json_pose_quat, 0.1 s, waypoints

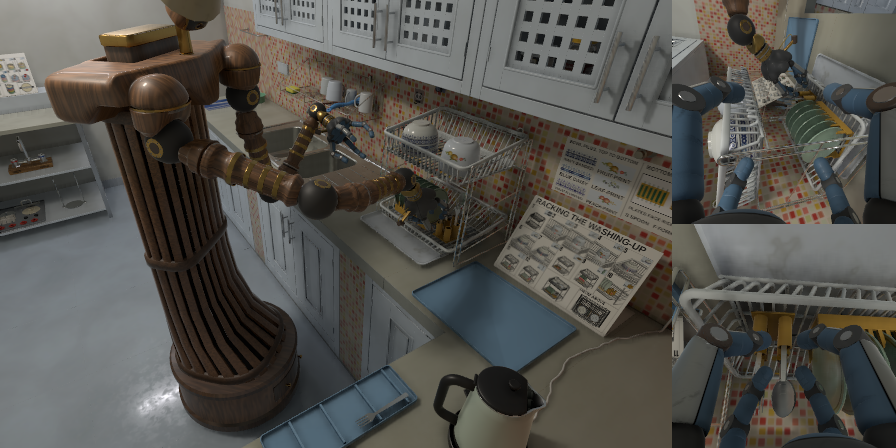R 835 225 131, 41 47 -78, -19 88 42, 50, tips 0 -35 178, 35 0 179, 0 34 178, -35 0 178. L 498 410 322, 77 -55 -32, -61 -52 -59, 130, tips 0 75 179, 74 0 179, 0 -75 179, -74 0 179. Base. Camera 799 -1179 980, -20 82 -54, 97 24 0
{"right": {"position": [0.835, 0.225, 0.131], "rotation": [0.229, -0.046, 0.943, 0.236], "gripper": 0.050, "thumb": [0.000, -0.035, 0.178], "index": [0.035, 0.000, 0.179], "middle": [0.000, 0.034, 0.178], "ring": [-0.035, 0.000, 0.178]}, "left": {"position": [0.498, 0.410, 0.322], "rotation": [0.017, -0.648, 0.487, -0.585], "gripper": 0.130, "thumb": [0.000, 0.075, 0.179], "index": [0.074, 0.000, 0.179], "middle": [0.000, -0.075, 0.179], "ring": [-0.074, 0.000, 0.179]}, "base": [0.000, 0.000, 0.000]}

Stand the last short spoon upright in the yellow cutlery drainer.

{"right": {"position": [0.829, 0.218, 0.132], "rotation": [0.243, -0.045, 0.936, 0.250], "gripper": 0.057, "thumb": [0.000, -0.038, 0.178], "index": [0.038, 0.000, 0.179], "middle": [0.000, 0.039, 0.178], "ring": [-0.038, 0.000, 0.178]}, "left": {"position": [0.498, 0.411, 0.322], "rotation": [0.018, -0.645, 0.488, -0.587], "index": [0.075, 0.000, 0.179], "ring": [-0.075, 0.000, 0.179]}}
